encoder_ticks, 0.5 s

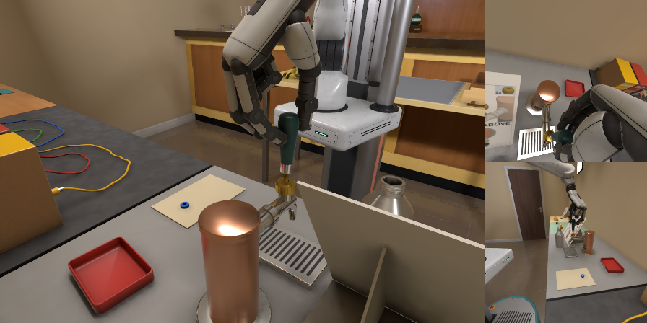R joints -37 24 78 -42 83 41, 584 349 264, -30 10 -95, 87 -38 -31, 21, tips 22 44 176, 34 85 177, 8 86 178, -14 60 80, -31 59 73. Torso joints 530. Base. Camera 888 642 415, -54 -71 -45, -79 61 -2
1632,2326,2937,1574,2988,2512,21,22,44,176,34,85,177,8,86,178,-14,60,80,-31,59,73,530,0,0,2048

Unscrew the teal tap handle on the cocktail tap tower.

1682,2306,2965,1812,2823,1911,6,24,78,163,31,71,172,7,68,169,-15,61,79,-30,59,72,530,0,0,2048
